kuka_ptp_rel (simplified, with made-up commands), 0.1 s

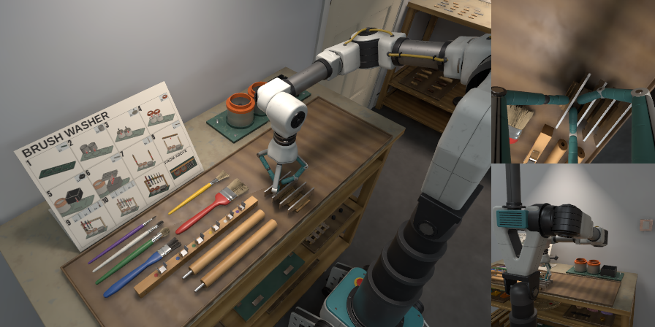R joints 74 10 -93 93 -107 85 85, 396 119 7, 0 0 -100, -100 1 0, 17, tips 0 -15 167, 13 7 168, -13 7 168. Torso joints 384. Base. Camera -28 704 851, 48 -50 -72, -71 -71 2

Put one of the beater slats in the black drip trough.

GRIP(13.0)
SET_thumb({thumb_x 0.0, thumb_y 2.7, thumb_z -0.5})
SET_index({index_x -3.3, index_y -2.2, index_z -0.2})
SET_middle({middle_x 3.2, middle_y -2.2, middle_z -0.1})
